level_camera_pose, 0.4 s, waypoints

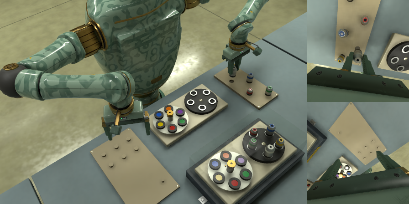R -137 721 524, 0 100 0, -99 0 -11, 108. L 272 830 911, 0 100 0, -81 0 -58, 27. Camera 1764, -6 74 67, 100 8 0
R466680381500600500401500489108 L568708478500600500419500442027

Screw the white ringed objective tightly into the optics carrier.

L558701467500600500419500442021
